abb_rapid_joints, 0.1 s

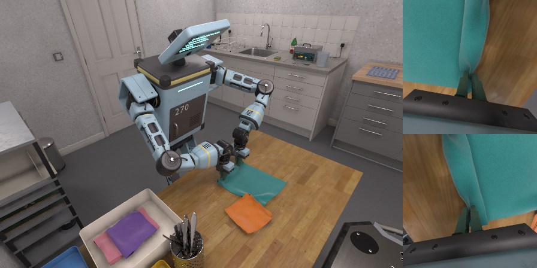R joints 64 14 -89 94 53 -84 -9, 344 -6 774, -2 1 -100, 100 2 -2, 6. L joints 91 31 -124 110 65 -57 0, 336 147 775, -2 -1 -100, -100 -1 2, 9. Torso joints 494. Base. Camera 917 -710 1651, -61 58 -54, 71 70 -4
T_ROB_R: MoveAbsJ [64.2,14.2,-89.1,94.2,52.6,-84.3,-9.5], vmax, fine, tool0;
T_ROB_R: g_MoveTo 5.8;
T_ROB_L: MoveAbsJ [91.2,30.7,-123.7,109.5,64.6,-57.3,0.0], vmax, fine, tool0;
T_ROB_L: g_MoveTo 9.3;
Set_torso [494.4];
Set_base [0.0,0.0,0.0];

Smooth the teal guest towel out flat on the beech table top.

T_ROB_R: MoveAbsJ [64.5,14.1,-88.6,93.3,53.7,-84.4,-10.4], vmax, fine, tool0;
T_ROB_R: g_MoveTo 6.1;
T_ROB_L: MoveAbsJ [91.5,30.6,-123.6,108.7,66.3,-57.5,-1.4], vmax, fine, tool0;
T_ROB_L: g_MoveTo 7.9;
Set_base [-0.1,0.0,0.0];
